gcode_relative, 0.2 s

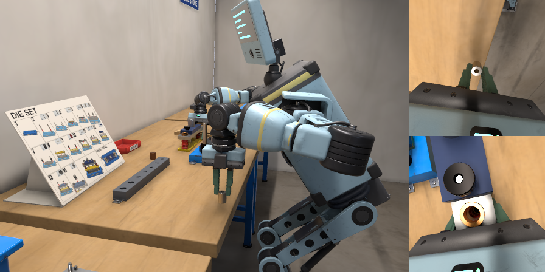R 496 -325 18, 5 48 -88, 99 -11 0, 56. L 293 452 59, 0 0 -100, -99 12 0, 23. Base. Camera 223 1329 420, 14 -96 -23, -99 -14 2

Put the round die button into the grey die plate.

T1 G91 G1 X0.0 Y0.0 Z0.0 A0.0 B0.0 C0.0 S46.0
T2 G91 G1 X9.6 Y-24.9 Z32.8 A0.0 B0.0 C0.0 S13.8
